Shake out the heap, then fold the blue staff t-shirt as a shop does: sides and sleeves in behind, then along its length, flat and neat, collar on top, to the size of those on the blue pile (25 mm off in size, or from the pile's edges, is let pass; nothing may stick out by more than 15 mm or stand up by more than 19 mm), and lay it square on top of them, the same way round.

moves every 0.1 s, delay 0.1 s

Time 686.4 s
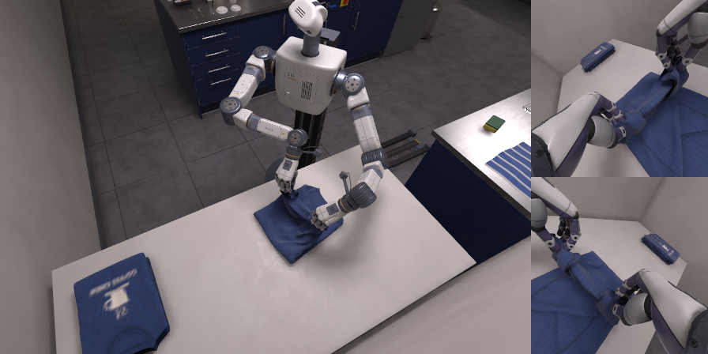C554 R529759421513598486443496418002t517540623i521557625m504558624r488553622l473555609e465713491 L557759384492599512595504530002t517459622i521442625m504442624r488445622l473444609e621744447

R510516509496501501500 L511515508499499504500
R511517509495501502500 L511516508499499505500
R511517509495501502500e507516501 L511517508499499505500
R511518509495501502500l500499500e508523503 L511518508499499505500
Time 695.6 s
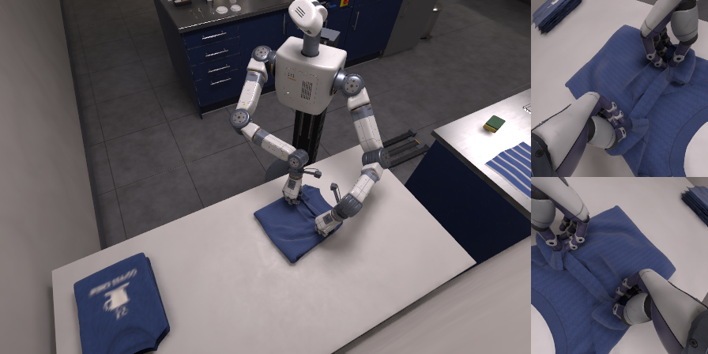C554 R540788426531594515447530421002t517542622i521558625m504560625r487556622l472558609e474730493 L567788393524594522591470528002t516459622i521443625m504442624r488444621l472443610e625749451

R501498501i499494498m501496499r500499500l501499500 L501498500t501493498i500506498r500502500l501501500
R501497502 L502497500i500507498m500502499r500502500l500502500
R502494502t500507498r500499500e498494498 L503494501t501492498m500503499
R503491503l500499500 L504491501t500492497r500502500
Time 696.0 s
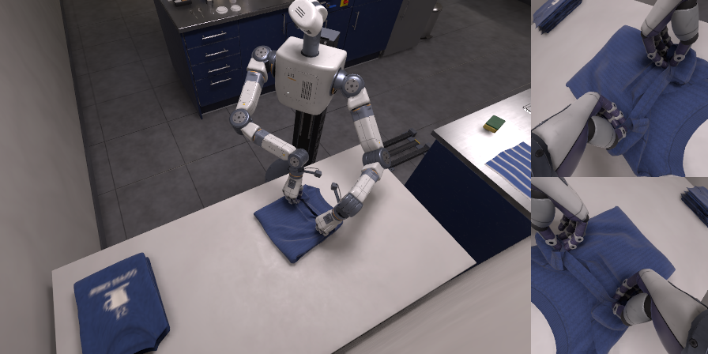C554 R541787426531594515447530421002t516542622i521558625m504559625r487555622l473557609e474730493 L568787393524594522591470528001t516459623i521443625m504443625r488446622l472445610e625749451

R504488505 L506488501t500491497i500508498l500501500
R503488505r500499500 L506488502
R502492504t500507497 L504492502i499508497m501503499
Lt500490497i499508497r500501500l500501500
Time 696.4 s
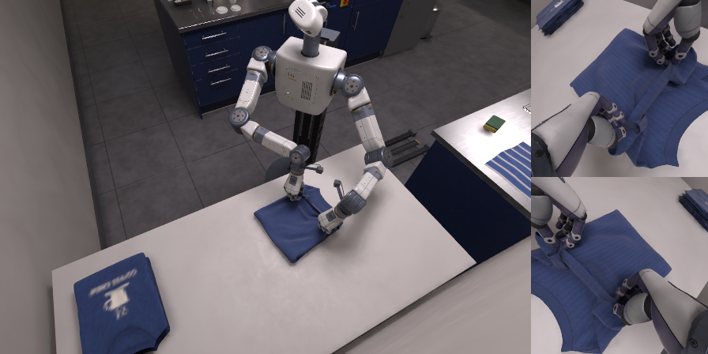C554 R542782428531594515447530420002t516542622i521558625m504559625r487554622l473556609e473728492 L570783394524594522591470528001t516459623i522444626m504443625r488448622l472446610e627747451

hold
L500500499m500503499
Li499509497m500504499r500501500l500501500
R500500500
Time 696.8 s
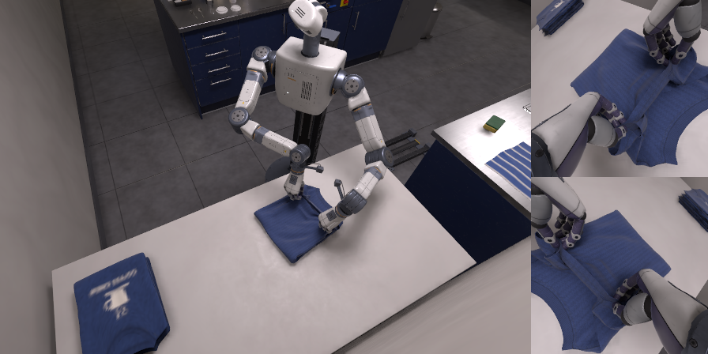C554 R542782428531594515447530421002t516542622i521558625m504559625r487554622l473556609e473728492 L570783394524594522591470528000t516459623i521443626m504443625r488449622l472447610e627747451

hold
Lt501489496i500510497r500501500
Lm500504498l501501500
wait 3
R502499501499500501500 L501499501500500501500
R503498502498500502500 L503499502499499502500
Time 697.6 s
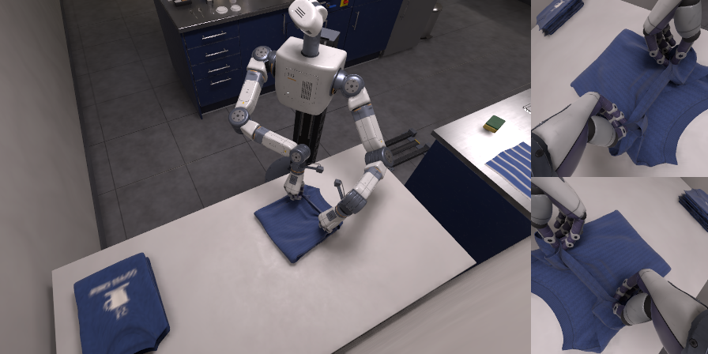C554 R542782428531594515447530421002t516542622i521558625m504559625r487554622l473556609e473728492 L570783394524594522591470528000t516459623i522444626m504444625r488450622l473448610e627747451

R505498504496501503500 L505498503499499504500
R505498504496501503500 L506497504499499505500
R506498505495501503500 L506497504498499506500
R506497504495501503500 L507498504498499505500
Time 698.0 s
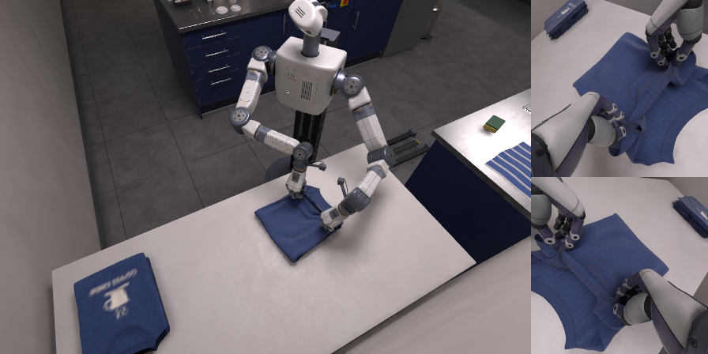C554 R544781429528595510446524420002t516542622i521558625m504559625r487554622l473556609e474727491 L572782395518596521593476529000t516459623i522444626m504444625r488450622l473448610e630748453

R506497505496501504500 L507498504498499505500
R505497504496501504500 L506498504499499505500
R505498504496501503500 L505498503499500505500
R504498503497500502500 L504498502499500504500
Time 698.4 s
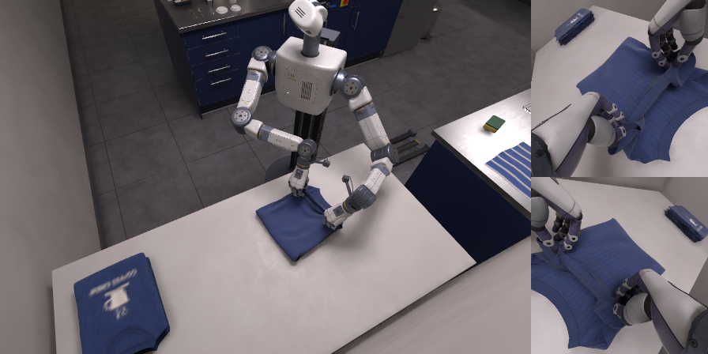C554 R546780431523597503443516419002t516542622i521558625m504559625r487554622l473556609e475727491 L574781397511598519594483531000t516459623i522444626m504444625r488450622l473448610e636749457

hold
hold
L500500500
hold
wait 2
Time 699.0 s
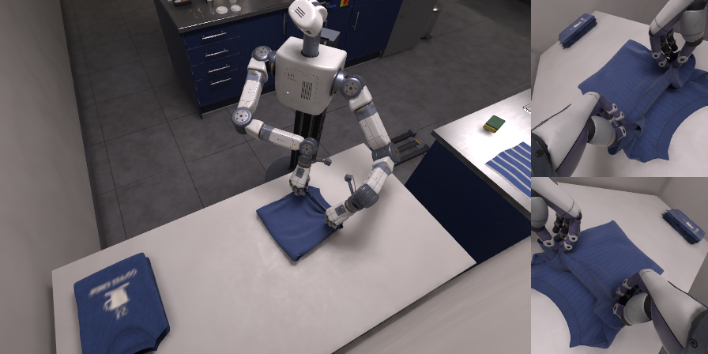C554 R546780431522597501443514419002t516542622i521558625m504559625r487554622l473556609e476727491 L575781397509598518594486531000t516459623i522444626m504444625r488450622l473448610e637749459

R498498499 L499498499
R497496498 L497496498
R495494497 L494494497
R494493496 L493494496
R492494495 L493495495
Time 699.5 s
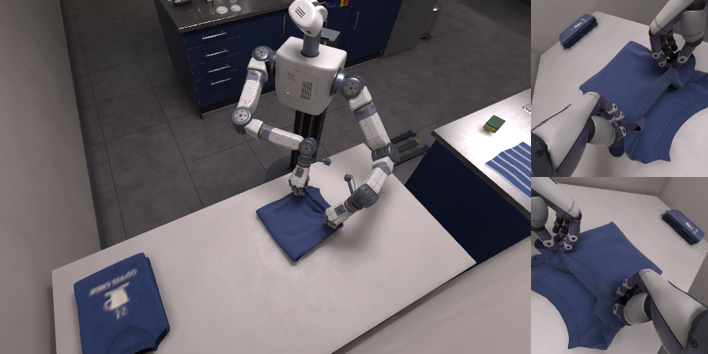C554 R545779431522597501443514419002t516542622i521558625m504559625r487554622l473556609e475726491 L573779396509598518594486531000t516459623i522444626m504444625r488450622l473448610e636749458

R492497494 L493496494
R491500494 L492498494
R491501494 L492501494
R491502494e496496500 L492502494
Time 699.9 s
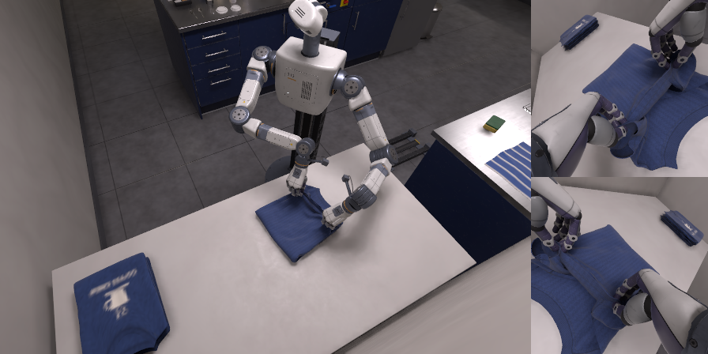C554 R542777428522597501444514419002t516542622i521558625m504559625r487554622l473556609e474725491 L570778394509598518594486531000t516459623i522444626m504444625r488450622l473448610e633748455

R492503494 L492503494
R493503495 L493503495
R494503496 L494504496
R496502498
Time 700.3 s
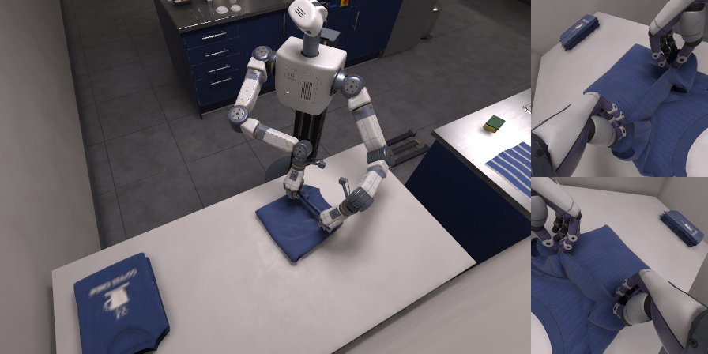C554 R539778426522597501443514419002t516542622i521558625m504559625r487554622l473556609e472724491 L567779392509598518594486531000t516459623i522444626m504444625r488450622l473448610e630748453

L499501499
R500500500
hold
hold
hold
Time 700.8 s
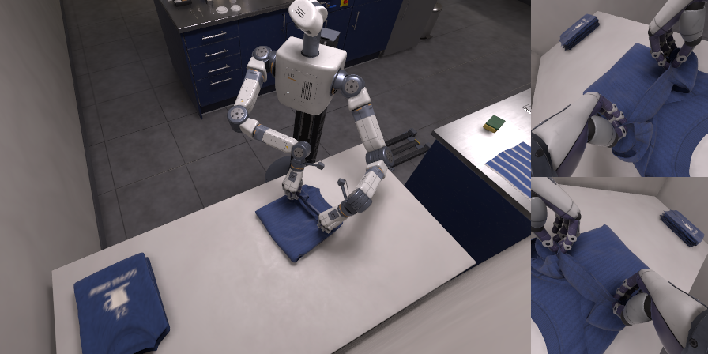C554 R538779425522597501443514419001t516542622i521558625m504559625r487554622l473556609e472725491 L566779391509598518594486531000t516459623i522444626m504444625r488450622l473448610e629749453

hold
R501500501m500496499
Rt500504499i500495499m500497499r500501500l500501500
R501500502t499495501i500501500m500501499r500506500l500506500
Rt499490502i500504501m500503500r500508500l500507500
R501500502t498487502i500507500m500506500r500509500l500509500
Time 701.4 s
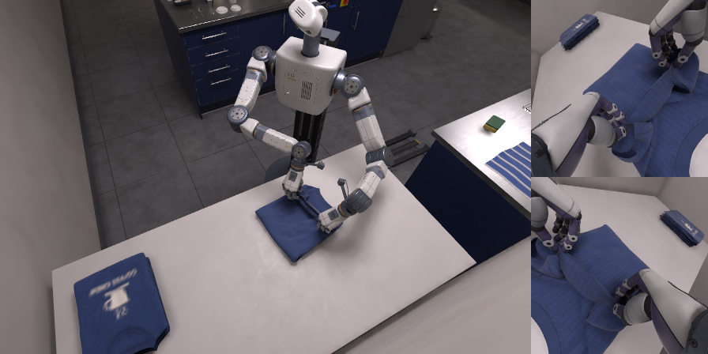C554 R538779426522597501443514419003t516541623i521558625m504559625r487556621l472558609e472725491 L566779391509598518594486531000t516459623i522444626m504444625r488450622l473448610e629749453

Rt499489501i500507500r500507500l500507500
R501500501i500505500m500505500r500506500l500506500
R501499501t500496500i500504500m500504500r500505500l500504500
R501499502t500496500i500504500m500505500r500505500l500505500
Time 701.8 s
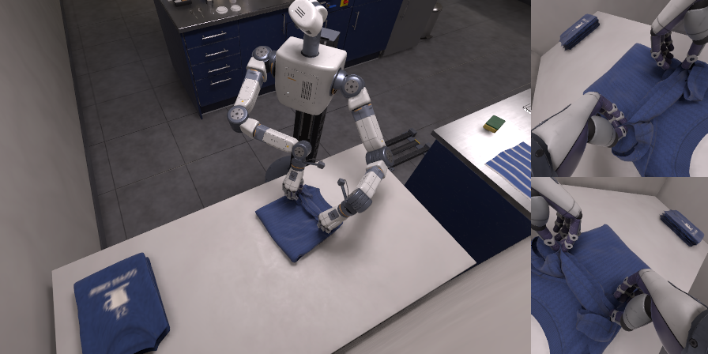C554 R539779426522597501443514419023t515527624i521566625m504565625r487566621l472568609e472725491 L567779391509598518594486531000t516459623i522444626m504445625r488450622l473448610e629749453

hold
R501500501l500502500
hold
hold
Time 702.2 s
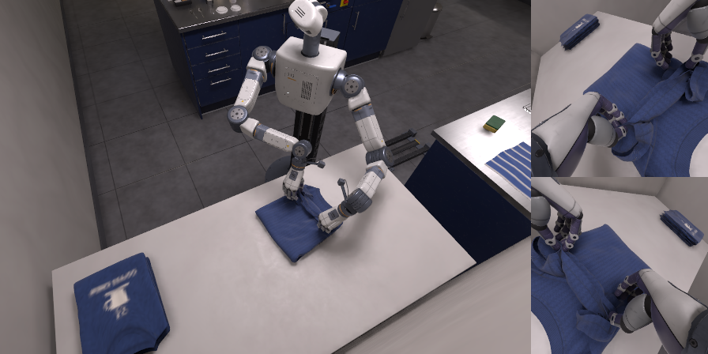C554 R539778427522597501443514419031t515524624i521570625m504570625r487571622l472572609e472725491 L566779391509598518594486531000t516459623i522444626m504444625r488450622l473448610e629749453

hold
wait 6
R501497501499501501500t500497500i500503500m500503500r500503500l500503500
R503495503498502502500t500494500i500506500m500505500r500506500l500506500
R504494503498502502500r500505500
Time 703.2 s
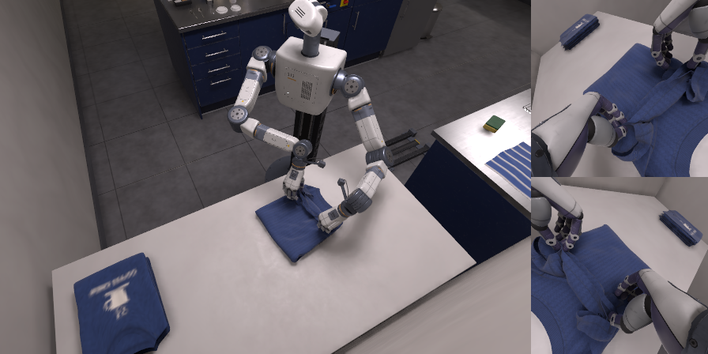C554 R539778427522598500443513419035t515522624i521571625m504572625r487572622l472574609e472725491 L566779391509598518594486531000t516459623i522444626m504444625r488450622l473448610e629749453

R504495503498502502500t500495500i500505500m500505500r500505500l500505500
R503497502498502501500t500496500i500504500m500504500
R503498502498502501500t501495500i500505500m500505500r500505500l500505500
R502498501498502502500i500504500m500504500
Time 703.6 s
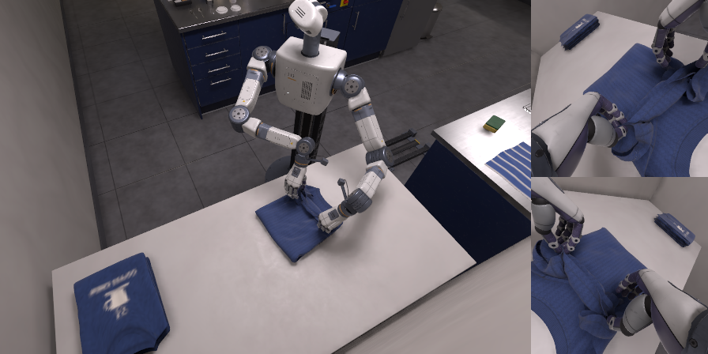C554 R541776428520598497440509420047t514516624i521578625m504578625r487578622l472580609e473724490 L567779391509598518594486531000t516459623i522444626m504444625r488450622l473448610e629749453

R502499501498501502500t500496500i500504500m500504500r500504500l500504500
R503500501498501502500t500497500
R503501501499501501500t500496500i500503500m500503500r500503500l500503500
R503502501499502501500
